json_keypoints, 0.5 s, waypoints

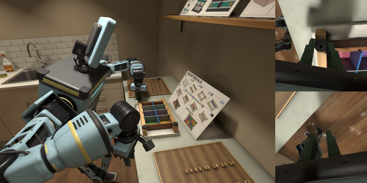R 420 -360 200, 0 0 -100, -24 -97 0, 22. L 371 223 95, 1 0 -100, 100 -5 1, 27. Base. Camera 519 -677 674, -15 86 -49, 99 15 -4
{"right": {"points": [420.5, -360.0, 320.4, 425.1, -339.5, 200.4, 415.0, -380.1, 200.4]}, "left": {"points": [369.8, 223.2, 214.6, 393.8, 222.3, 94.8, 347.3, 224.5, 94.5]}, "base": [0.0, 0.0, 0.000]}

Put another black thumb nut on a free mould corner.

{"right": {"points": [420.3, -359.2, 320.4, 425.0, -339.4, 200.3, 415.2, -380.1, 200.5]}, "left": {"points": [369.8, 223.4, 211.6, 380.0, 220.7, 91.6, 360.7, 226.0, 91.5]}, "base": [0.2, 0.1, 0.000]}
